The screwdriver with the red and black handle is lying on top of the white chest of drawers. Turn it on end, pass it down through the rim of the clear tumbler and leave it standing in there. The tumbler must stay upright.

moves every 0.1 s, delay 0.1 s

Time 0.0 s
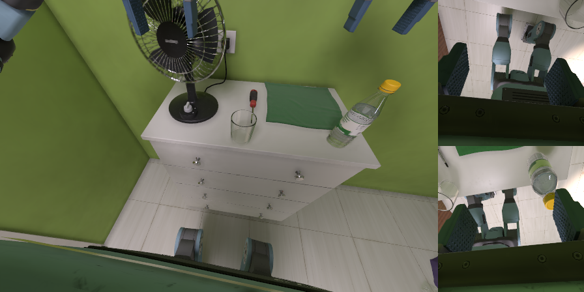C552 R586525352500600500599500484094e646522284 L473523340500600500599500484094e384521331

hold
Re501493497
Re503481492
Re503474489
Re502472488
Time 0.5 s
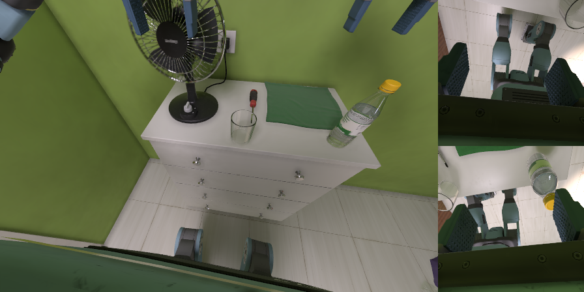C552 R586525352500600500599500484094e647518283 L473523340500600500599500484094e384521331

Re501472488
Re500472488
Re498473488
Re497473489
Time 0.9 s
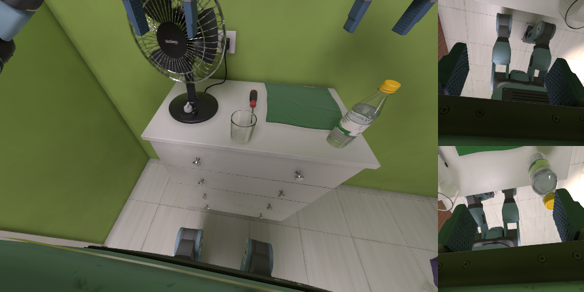C552 R586525352500600500599500484094e647506277 L473523340500600500599500484094e384521331

Re497480492
hold
hold
hold
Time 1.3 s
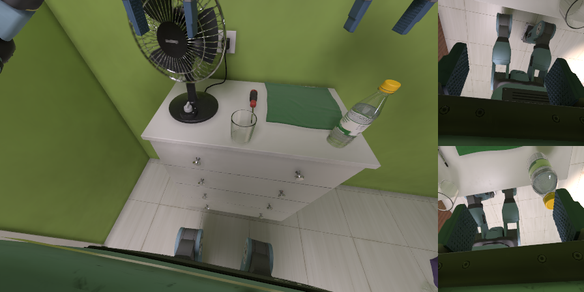C552 R586525352500600500599500484094e647498274 L473523340500600500599500484094e384521332

hold
R500500500500502500500
R500500500500513500500
R500500500500525500500
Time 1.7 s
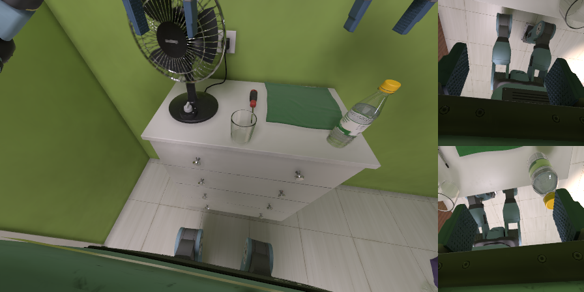C552 R586525352500600500598500480094e647498274 L473523340500600500599500484094e384521332

R500500500500536500500e498492497
R500500500500545500500e498489496
R500499500500549500500e498490496
R500500500500551500500e497490496
